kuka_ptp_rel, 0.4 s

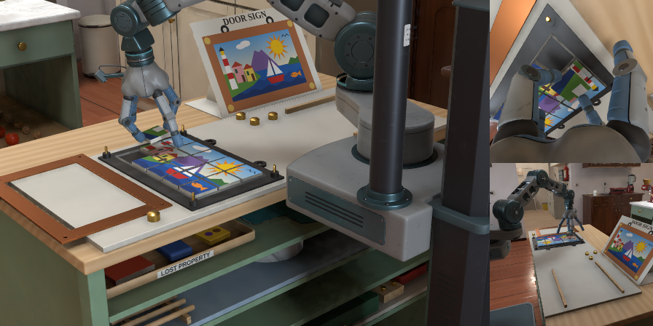R joints 26 -64 49 71 14 64 117, 604 174 876, -1 -13 -99, -3 -99 13, 50, tips 0 -36 157, 100 0 155, 0 33 156, -97 0 156. Torso joints 589. Base. Camera -838 1086 1493, 72 -58 -38, -64 -77 -2

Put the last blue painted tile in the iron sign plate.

PTP_REL {A1 -7.98, A2 5.47, A3 5.45, A4 -7.17, A5 2.17, A6 2.51, A7 -0.82}
GRIP(35.3)
